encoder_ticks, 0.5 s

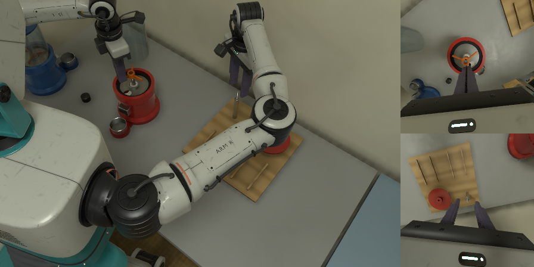R joints 89 38 -85 67 -92 94 -111, 580 -294 163, 0 0 -100, 65 76 0, 46. L joints 93 17 -89 83 -88 93 25, 494 51 172, 0 1 -100, -65 -76 0, 3. Torso joints 358. Base. Camera -147 -428 996, 53 19 -83, 33 -94 0
3066,2484,1079,2805,1001,3115,781,46,3104,2243,1039,2987,1050,3104,2329,3,358,0,0,2048

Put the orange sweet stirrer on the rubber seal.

3066,2484,1079,2804,1001,3115,781,46,3099,2241,1036,2990,1046,3099,2333,0,358,0,0,2048
